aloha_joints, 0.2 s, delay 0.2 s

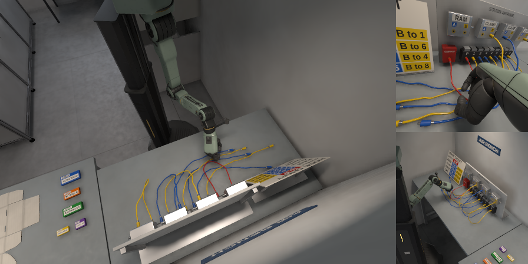R joints 49 0 116 -14 -78 57, 400 -402 948, 39 -2 -92, -17 -98 -5, 5, tips 22 39 128, 24 74 131, 8 52 89, -13 48 80. Torso joints 739. Base. Camera 321 -830 1968, -5 48 -87, 100 7 -1
[0.860, -0.007, 2.018, -0.247, -1.357, 0.995, 0.04, 0.022, 0.039, 0.128, 0.024, 0.074, 0.131, 0.008, 0.052, 0.089, -0.013, 0.048, 0.080, 0.739, 0.000, 0.000, 0.000]

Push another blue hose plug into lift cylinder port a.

[0.731, -0.043, 1.922, -0.239, -1.214, 1.020, 0.04, 0.022, 0.039, 0.128, 0.024, 0.073, 0.131, 0.008, 0.053, 0.089, -0.013, 0.049, 0.080, 0.739, 0.000, 0.000, 0.000]
